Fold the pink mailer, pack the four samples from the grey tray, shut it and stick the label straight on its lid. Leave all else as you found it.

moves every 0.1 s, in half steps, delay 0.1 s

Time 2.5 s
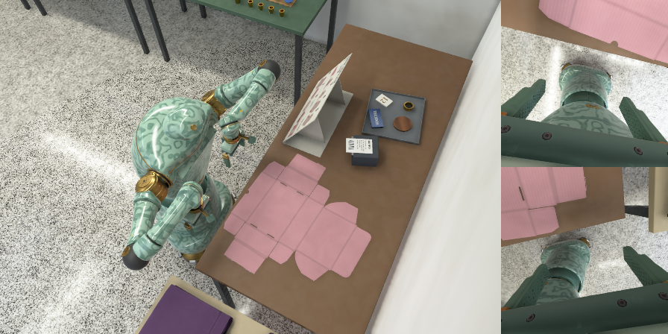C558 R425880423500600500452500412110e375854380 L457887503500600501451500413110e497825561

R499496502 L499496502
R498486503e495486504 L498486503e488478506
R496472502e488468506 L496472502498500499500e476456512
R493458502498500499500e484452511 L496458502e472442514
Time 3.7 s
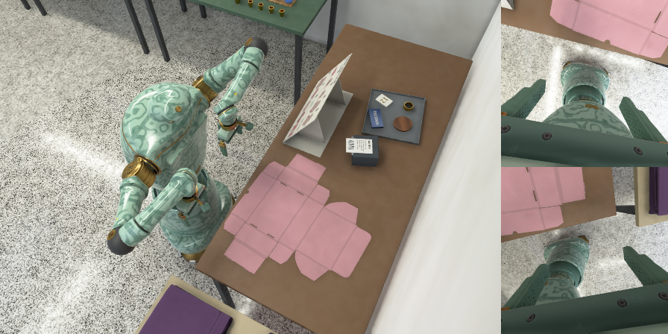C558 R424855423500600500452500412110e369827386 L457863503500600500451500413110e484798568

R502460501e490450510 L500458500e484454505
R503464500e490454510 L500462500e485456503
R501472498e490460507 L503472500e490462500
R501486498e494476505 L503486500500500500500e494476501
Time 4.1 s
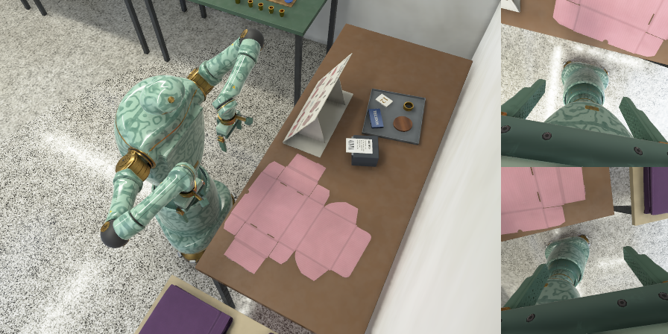C558 R425848423500600500452500412110e367819387 L457856503500600500451500413110e482791569

R500496500502500501500
hold
L500498500500500500500
hold
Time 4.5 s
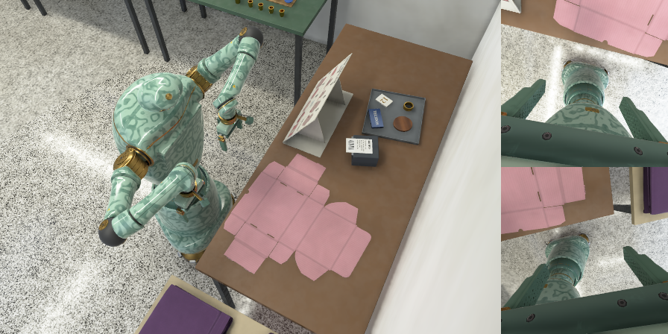C558 R425848423499600500452500412110e367817388 L457855502500600501452500413110e481788569

R499498502
L500498500 E512504
L500498500 E538513
E567524
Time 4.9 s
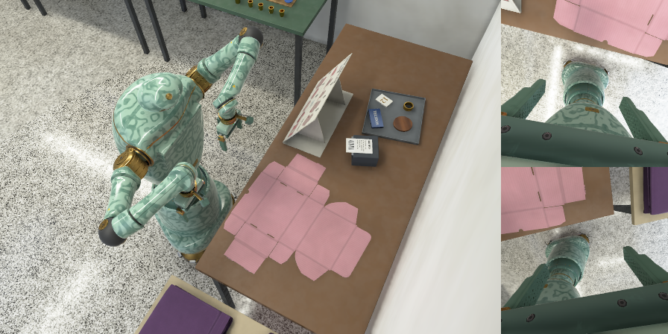C558 R425848423500600500452500412110e367817388 L457855502500600501452500413110e481788569

E585530
E582529
E557520
hold
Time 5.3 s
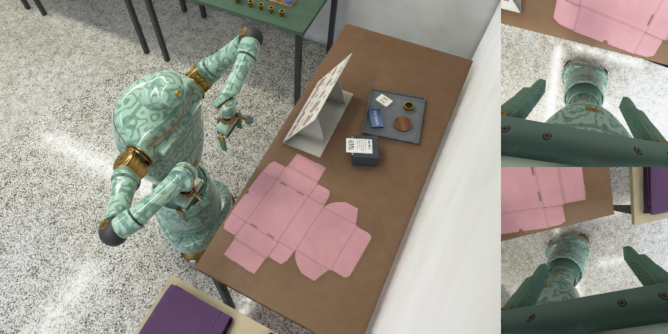C558 R425848423500600500452500412110e367817388 L457855502500600501451500413110e481788569

hold
hold
hold
hold
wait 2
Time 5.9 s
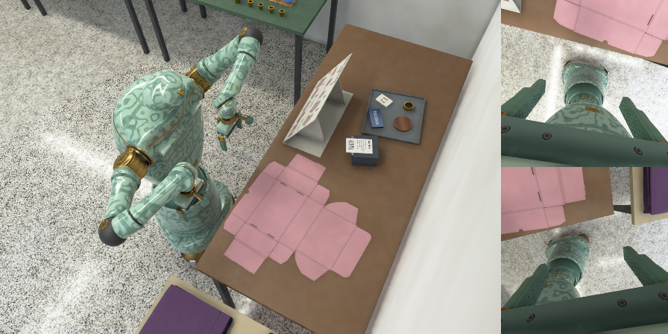C558 R425848423500600500452500412110e367817388 L457855502500600501451500413110e481788569

hold
R500502504502502499500
R503504510504504498500
R503506514506506499500e502504499
R505510518511508499500e497502499
R508512523515512499500e498500501
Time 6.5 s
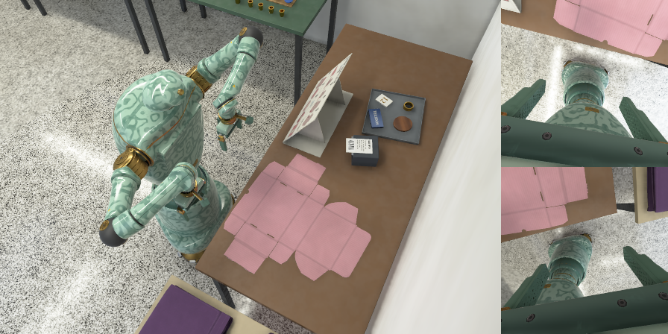C558 R426849425500600503449503414110e367817388 L457855502500600501451500413110e481788569

R508514532518516499500e500502500
R510514538521518500500e501508497
R512514546525522500500e503512496
R513514552530526501500e500514496
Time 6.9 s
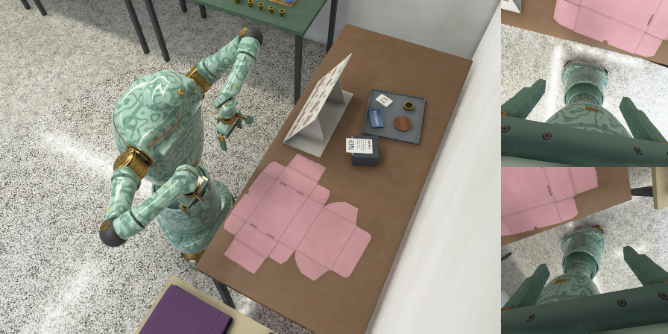C558 R428852431501599515440513421110e367818388 L457855502500600501451500413110e481788569

R512512559536530503500e496510497
R514506567541536507500e495512496
R515498574546542513500e497516495
R516492578552548519500e501516497
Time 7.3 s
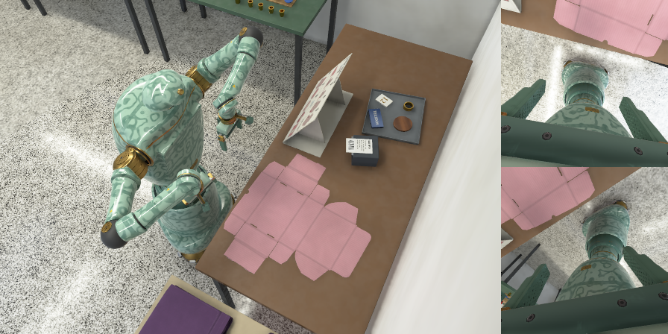C558 R431854443505592538424528441110e367820387 L457855502500600501451500413110e481788569

R520482578556552524500e498518496
R525472578561556532500e497518499
R529464573566560541500e497518495
R536456565571564550500e494522494
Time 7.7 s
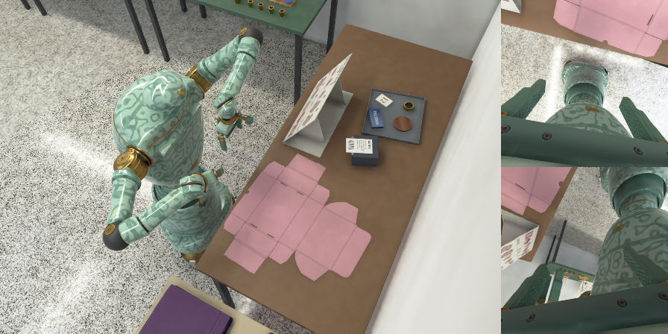C558 R435851460510572568405527485110e368823386 L457855502500600501451500413110e481788569

R544450551573568558500e493520495
R554448536578568567500e495522496
R565450519582568574500e498522496
R572460499584568582500e495522496
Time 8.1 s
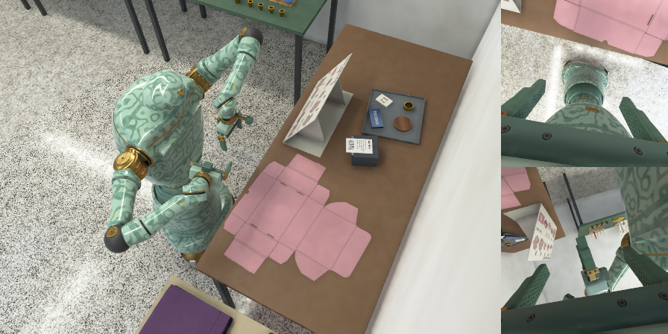C558 R444841471526537589409479535110e368827386 L457855502500600501452500413110e481788569

R579472477585568588500
R583488459589568590500
R585506442590570589500
R585522426592572589500
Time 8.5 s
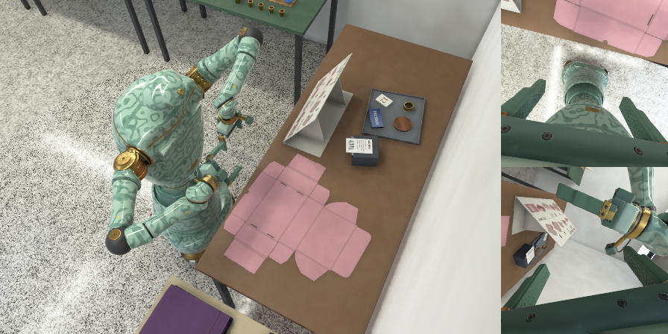C558 R461835468556508582465412533110e368830385 L457855502500600501451500413110e481788569

R578536414590570585500
R564550410587570580500
R549566411582570574500
R531580415576570572500
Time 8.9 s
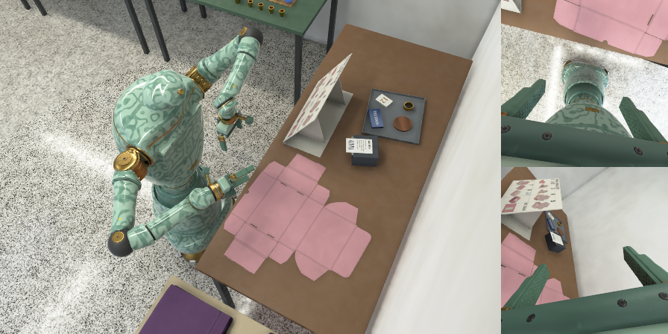C558 R479844448589512545531413461110e369835385 L457855502500600501451500413110e481788569

R511592421571570571500
R489600431563568568500
R471602443556564565500
R457600455550562562500e509512500
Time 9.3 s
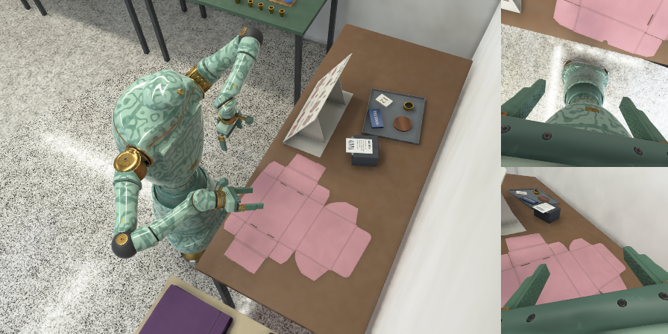C558 R481861434591539516533458416110e371837385 L457855502500600501451500413110e481788569

R446592464541560557500e509516500
R437586473533556555500e512514500
R430574481526550552500e510510501
R429562487522544547500e511508503
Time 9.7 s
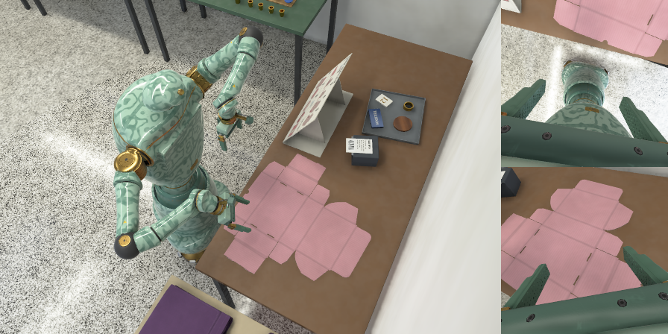C558 R470881425570571498501497400110e372840385 L457855502500600501451500413110e481788569

R432550492517540543500e510508501
R435542495512536539500e510508501
R441532496509530536500e510506501
R446524498506524531500e507506501
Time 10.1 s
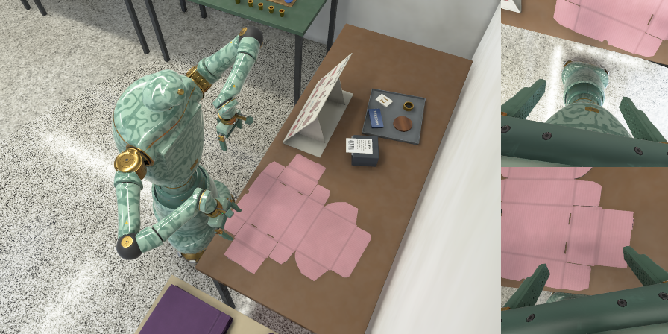C558 R455893423543590492471506404110e373842385 L457855502500600501451500413110e481788569

R454518500505520525500e508506502
R463514500502516520500e505504502
R472510499501512515500e505502502
R479506500501510511500e503502501
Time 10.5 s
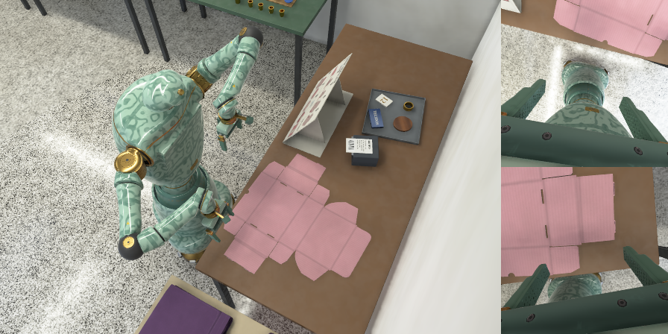C558 R446897423524597490456502410110e374843385 L457855502500600501452500413110e481788569

R487502501499506507500e502502499
R493500499500502504500
R498500501
hold
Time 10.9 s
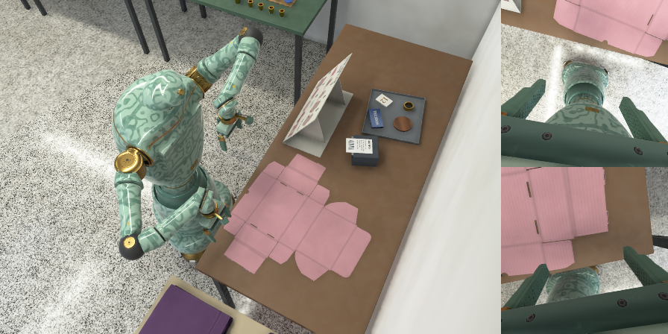C558 R442898423518598490451500413110e375843385 L457855503500600501451500413110e481788569

hold
R536508478498500496460 L541522496500500496460
R572516456497500495460 L583546489498500492460
R591522445497500495460 L604560486498500492460
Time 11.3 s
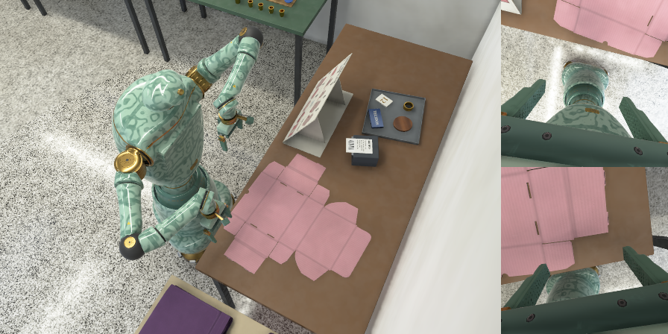C558 R445899421519598489451500413096e376844386 L460856502501600500451501413105e482789569

R590522444496500493460 L605558488497500490460
R585520444496500493460 L599556489496500489460
R586520446496500493471 L598556487496500489464
R588522445495500491500 L602558487497502490500
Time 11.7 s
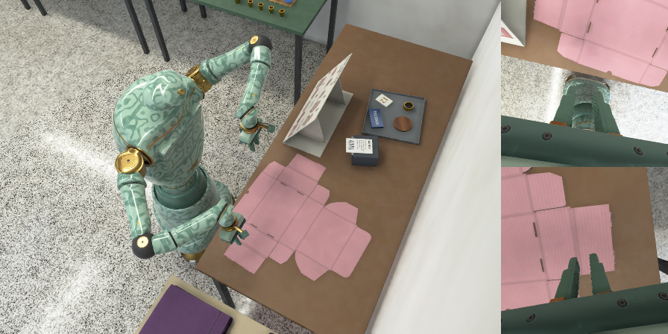C558 R464904409522597488451500413016e385848388 L481869499507600499451502413025e490800569

R585526444495500491500 L605560488497502490500
R578538450495500491500 L601558488496500489500
R566554459496498493500 L602558490496500489500
R546556472496498493500 L603558489496500489500
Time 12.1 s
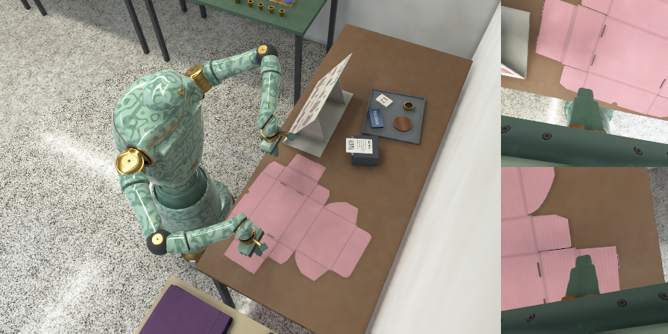C558 R481910398526595485451500413000e396853393 L503881496513599497451504413000e495811568

R527548483495500491500 L602558487494500489500
R511526491 L600558486494500489500
R504508498 L601558488496500489500
L602558487496500489500
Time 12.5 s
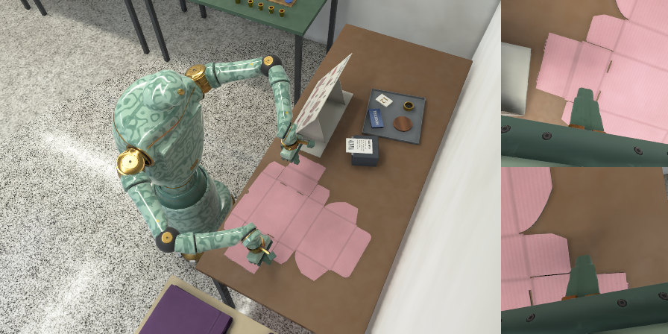C558 R488920394530594483452500412000e401859397 L524894493519598494451505413000e499824565

L600560486496500489500
L590570485495500487500
L578576484495500487500
L557570487496502489500
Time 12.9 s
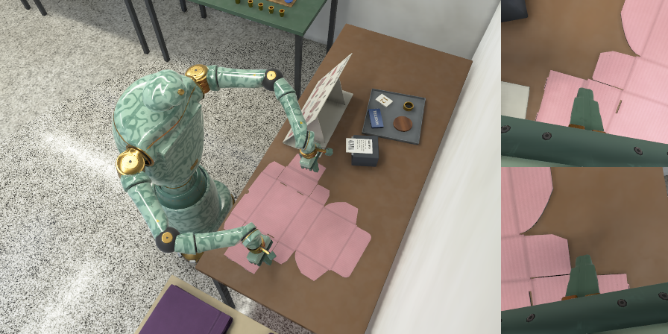C558 R489920394530594483452500412000e401859397 L545908491526596492452506413000e499836557

L534554491496502489500
L515528494
L504508498
hold
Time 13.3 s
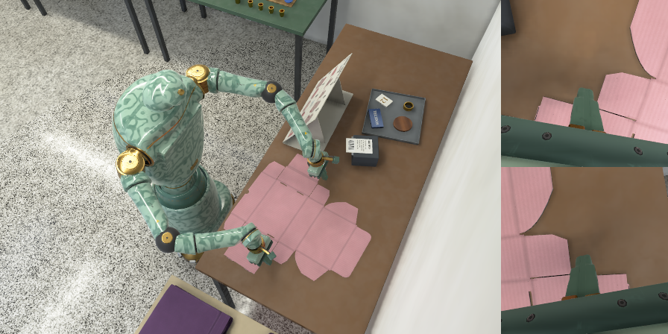C558 R489920394530594483452500412000e401859397 L553919489532594490451508413000e498846551

hold
R497520504 L498524501
R496540505 L497546504499498498500
R494540506 L495546507e497518499
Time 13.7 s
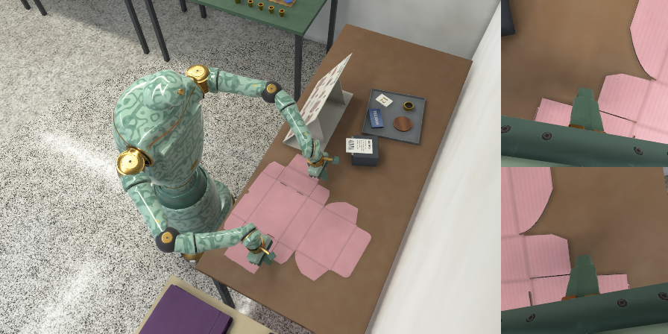C558 R488922394530594483452500412000e401860397 L553921489533594490451508413000e498847551

R490524508 L491526509
R482510512 L483508514
R475506516 L470510521
R463506525 L453510531
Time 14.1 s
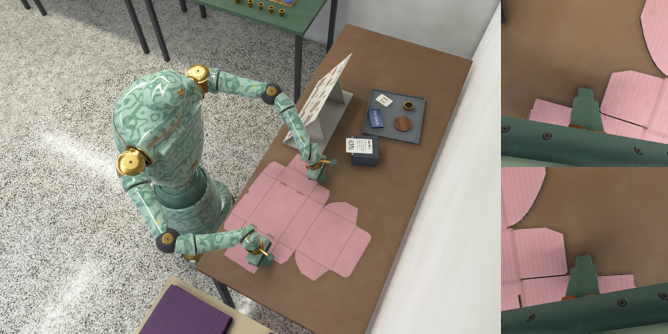C558 R487927395531594483452500412000e399863397 L552927490534593489452507412000e498849553

R453506531 L438510541
R448506533 L429508546
R446506534e466494484 L428510547e505480550
R449506535 L429510546
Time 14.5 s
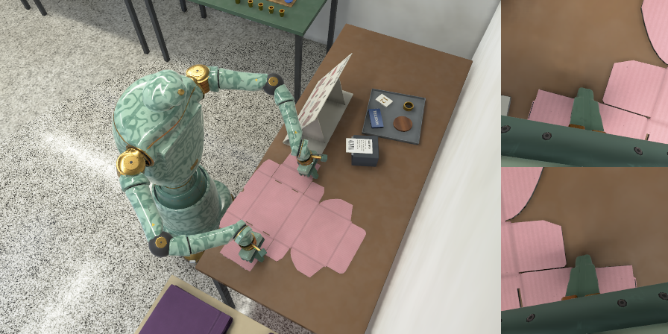C558 R479927400531593483452500412000e393863394 L542927496535593489452507412000e500845563

R447506536 L430510548
R447506536 L429510548
R446506534 L428510547
R448506533 L428510547
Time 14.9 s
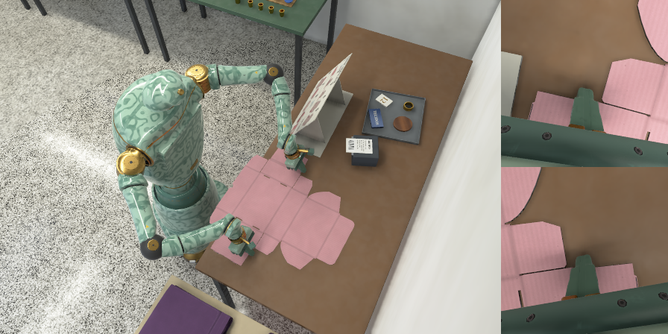C558 R470927407532593482452500412000e386862392 L529927505535593488452507412000e500841573

R448506533 L431510545
R455506530 L443510538
R467506523 L456512531
R482506512 L472512520e500496504
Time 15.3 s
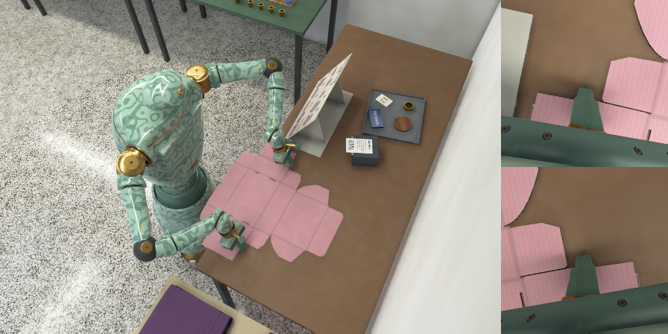C558 R460927413532593482452500412000e380862390 L517927512535593488452507412000e499841581

R489506509
hold
hold
R493496504505502504500 L495482507
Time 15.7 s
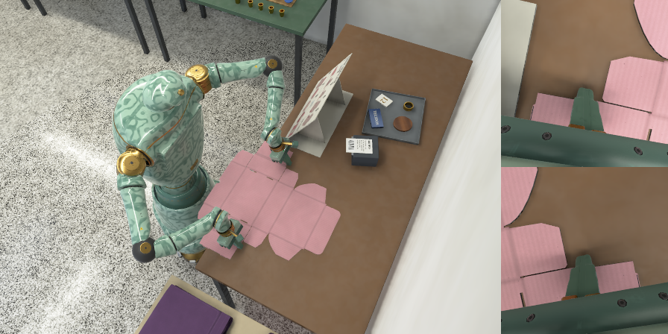C558 R459927414532593482452500412000e380862390 L515927514535593488452507412000e499840582

R494488501509504504500 L494456506
R500480500518508504500 L479446491502500504500
R501478502528514505500 L454462482501500506500
R501478502533516507500 L440482474501500506500
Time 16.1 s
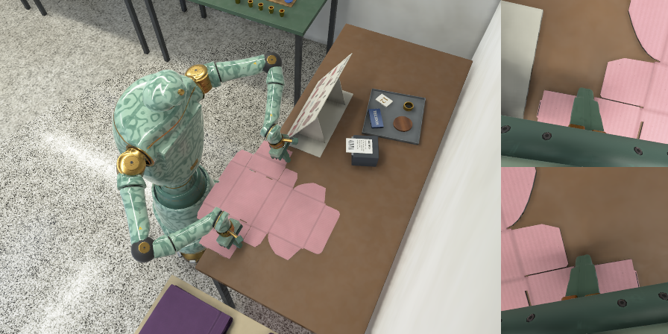C558 R458925414529595488449505414000e379861389 L513920514533594490452507413000e499836583

R501478502535516506500 L435494474501500506540
R503478501535516506500 L431500474501500506540
R504478500535516506500 L429500475501500506540
R504478500535518506500 L429500475501500506540
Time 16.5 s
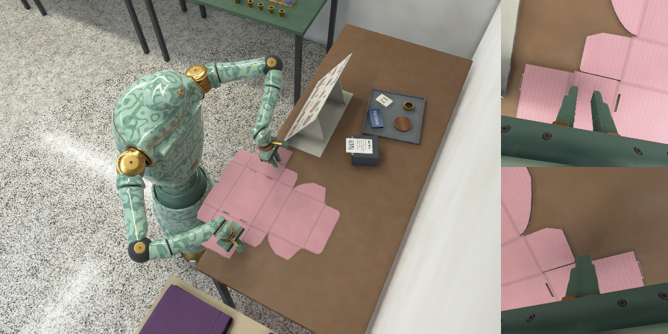C558 R459921415524597509438523425000e377858388 L499918509529595490452506413037e500834576

R504480500535518506500 L431500474501500506540
R506480499535516506500 L431500474501500506525
R508482498535516506500 L428500473501500506500
R511482496533516507500 L429498475501500506500
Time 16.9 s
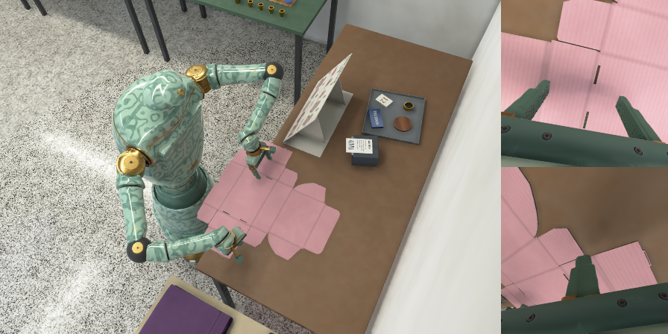C558 R460916414523592531428537441000e376857388 L485918503525596491452504412100e500833565

R511482494532516505500 L431498474501500506500
R512482493534518504500 L431498474499500507500
R512484493535518506500 L432500476499500507500
R512486493535516506500 L432500476501500506500
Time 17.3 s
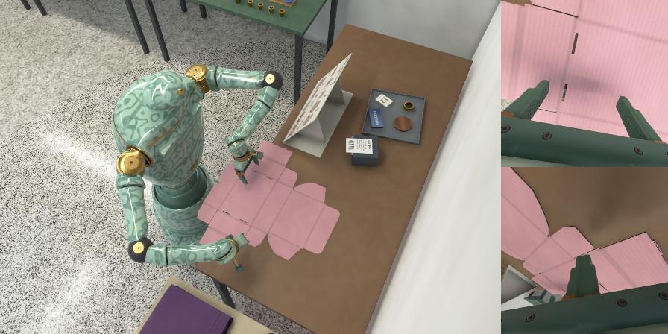C558 R463912413525581552420548464000e378859388 L468918497520598492452502412100e498833550

R514486492533516507500 L434504475501500506500
R515486490533518507500 L440520478
R515488490534518504500 L456538486500500504500
R518492490534516504500 L476542493
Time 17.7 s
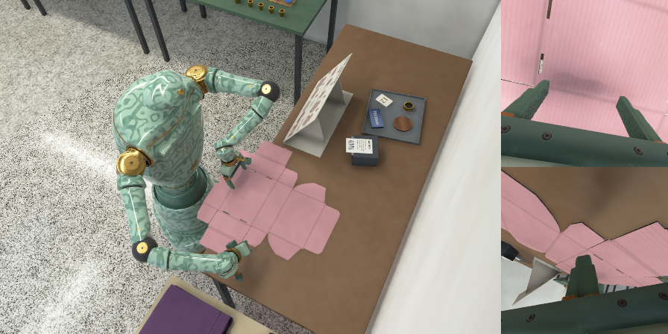C558 R466910411528569566415550484000e380861389 L456919492517598493452502412100e495835540

R518494490535516506500e521534518 L492538498499500503500
R517496489535518506500e519544522 L498534501
R513504491533518507500e517544523 L501530502
R511510494532516505500e516544525 L500524500
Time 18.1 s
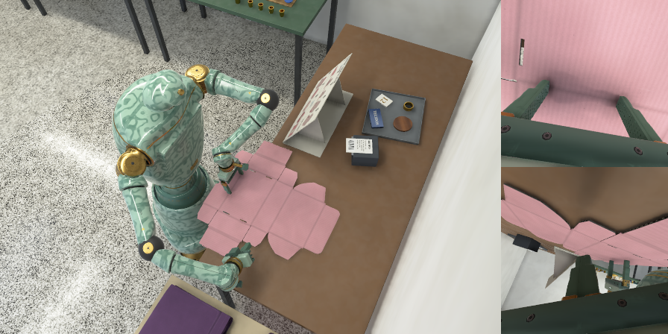C558 R469908409535552578412548508000e384867393 L453928491515599492452501412100e494842537

R508512498534516504500e513546527 L503520501
R504510500535518506500e507542526 L504516500
R503506501532516505500e501538522 L504514500
R501502502520510503500
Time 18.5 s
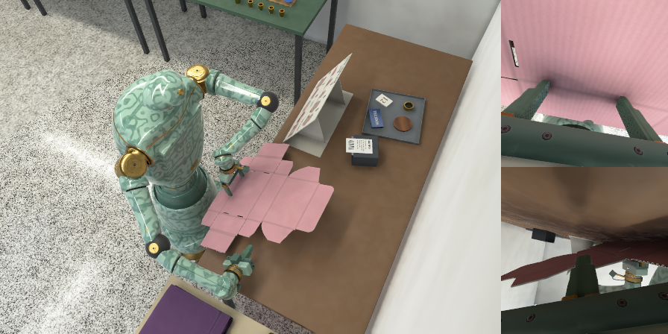C558 R471910408545530584413538532000e387878399 L454932491515599492452500412100e493846537

hold
L500500500
hold
hold
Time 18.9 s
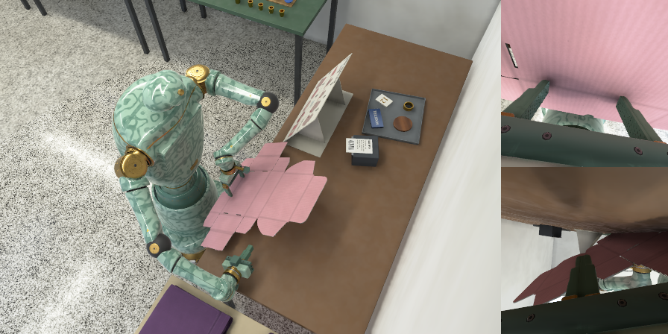C558 R471911408547526585414535537000e387879400 L454933491515599492452500412100e493846537

hold
R511502533504500498500e500522516
R524506564509500495500e502544533
R533510576511500494500e512550543
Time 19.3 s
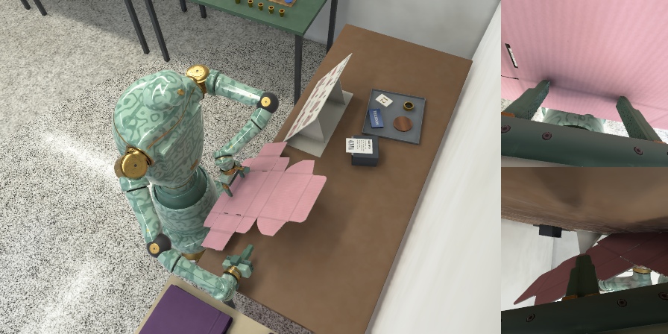C558 R472911410547525585414535537000e387881401 L454933491515599492452501412100e493846537

R538510573511500494500e522546547
R539508570512500493500e526544552
R535508568511500494500e523536547 L498500501
R521506543507500496500e514520529 L490492503
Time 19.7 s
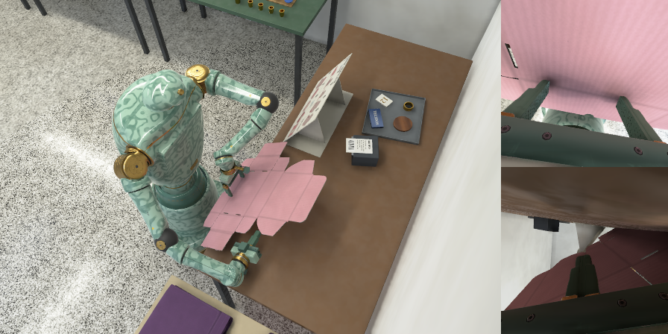C558 R481913428547514587416536540000e392892413 L454933491515599492452500412100e493846537

R506500515e503506510 L489482504499500498500
R498498501e498500501 L518468495493500488500
L552460483488500475500
L570458470484500468500
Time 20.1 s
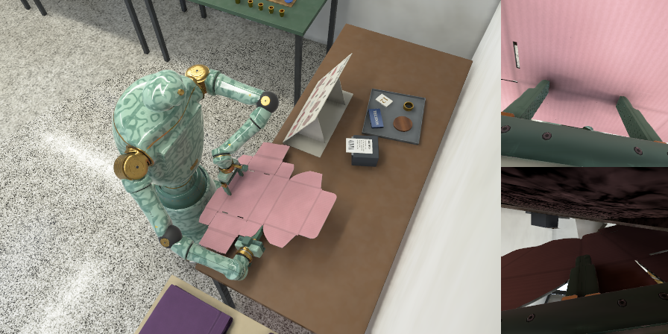C558 R482914431548512587416536541000e392893414 L454929491519598490452500412100e493843537

L570464461482500467500
L556480465482500467500
L537496473483500468500e493516483
R500498500498498501500 L521512484485500472500e493546488
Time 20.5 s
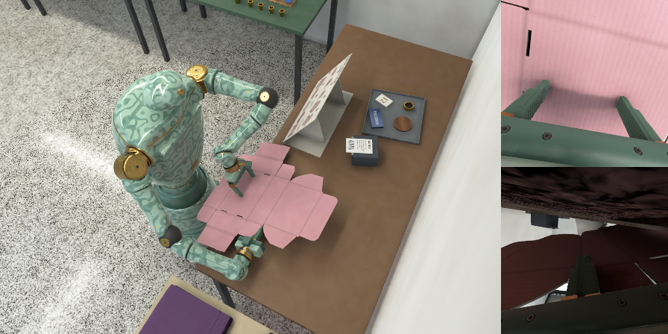C558 R483914431548512587416536541000e393893414 L469923483543587477452501412100e493839535

R500498500496494502500 L511520491486500475500e493564495
R496498502496492502500 L507522496487500477500e493568499
R495500503496492502500 L505526497488500479500e491572505
R491502505496492500500 L505530497492500482500e491566505
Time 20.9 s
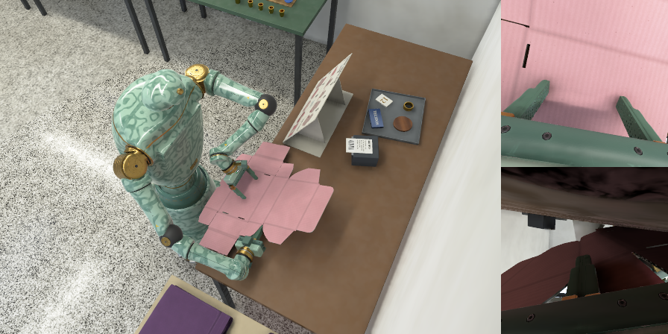C558 R482913432545514588415536537000e394891414 L470923482557576469452500412100e492848534

R489502506496492497500 L506532499493500488500e491556505
R488502507498492496500 L504532498495500491500e492548507
R488500507497492495500 L504532498496500493500e490544508
R482488510495490491500 L504532498498500496500e492538511
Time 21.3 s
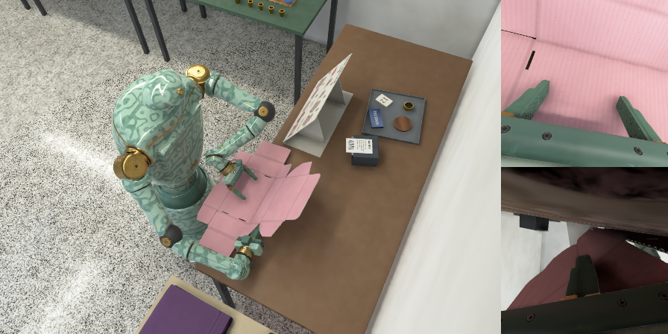C558 R480915433540517590413538531000e394891413 L470925482566566464452500412100e490858535

R475482514492486486500 L503534501e496530514
R475480514488486479500 Le500518512
R479486512488486475500
R483492511489484472500
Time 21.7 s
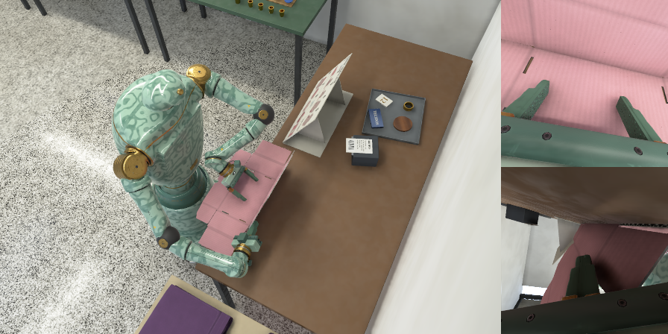C558 R475912435534520592415549521000e391892412 L471925481570561462452500412100e489864536

R485494510489484472500
R485494510490484474500
R484496513487484473500
R484496513487484473500
